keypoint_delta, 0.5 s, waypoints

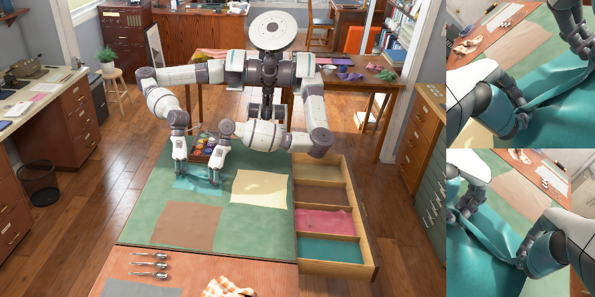R -193 1007 1340, 0 100 1, -3 1 -100, 0, tips 22 57 150, 25 74 154, 6 65 151. L -35 1031 1305, 0 100 0, 26 0 97, 14, tips 22 -44 150, 30 -76 152, 6 -81 153. Base. Camera 1849, 0 55 84, 100 0 0

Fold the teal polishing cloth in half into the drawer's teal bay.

R500500500t505526487i504474489m501496498 L499500493503501511497501488t499504502i500495502m500498501 B500500500
